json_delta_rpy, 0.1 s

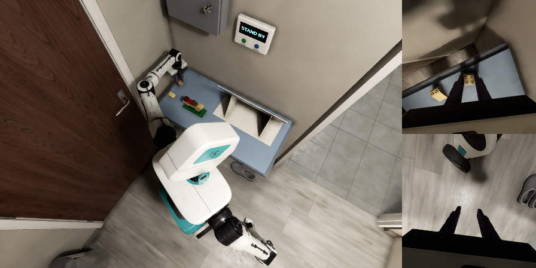R 190 -340 440, 0 0 -100, 87 50 0, 50. L 376 685 892, 0 0 -100, 100 8 0, 31. Base. Camera -14 -182 2128, 21 34 -92, 82 -57 -2

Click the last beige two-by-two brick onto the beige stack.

{"left": {"position": {"x": 0.6, "y": -2.5, "z": 7.0}, "grip": 0.00}}
